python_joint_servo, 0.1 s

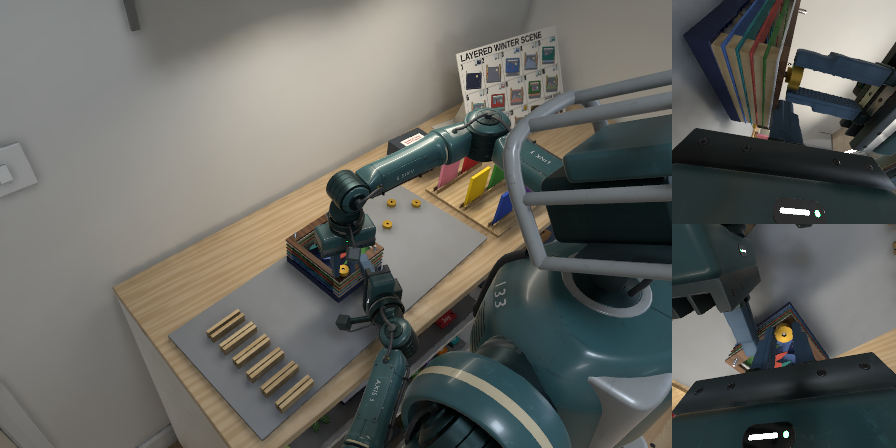R joints 92 17 -98 91 -88 83 99, 455 -24 902, 0 0 -100, 44 90 0, 23. L joints 18 18 -64 112 -44 -40 -25, 444 -74 895, 85 -52 -5, 4 -3 100, 0. Torso joints 363. Base. Camera 9 515 1694, 48 -55 -69, -73 -68 3
right.servo_j([1.611, 0.304, -1.709, 1.591, -1.537, 1.447, 1.734])
right.gripper.move(0.023)
left.servo_j([0.311, 0.308, -1.112, 1.960, -0.776, -0.706, -0.431])
left.gripper.move(0.000)
torso.move(0.363)
base.move(0.000, 0.000, 0.000)

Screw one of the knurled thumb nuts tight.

right.servo_j([1.612, 0.306, -1.709, 1.590, -1.534, 1.448, 2.062])
right.gripper.move(0.020)
left.servo_j([0.313, 0.311, -1.117, 1.953, -0.757, -0.713, -0.439])
left.gripper.move(0.001)
